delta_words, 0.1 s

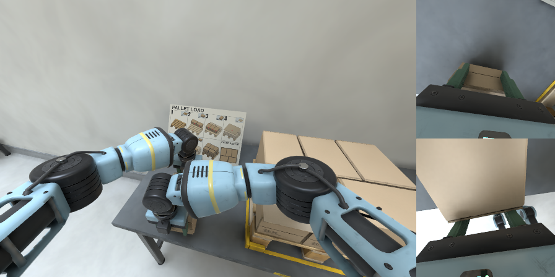R -114 533 209, 1 100 -1, 99 -1 -16, 71. L -81 529 420, 0 100 3, 99 1 -16, 70. Base. Camera 615, 0 60 80, 100 0 0

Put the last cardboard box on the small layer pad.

R right 41 up 41 away 5 tipaway 1 ccw 7 close 1 L right 15 up 37 near 17 tipnear 1 ccw 7 tipright 1 close 1 B500500500
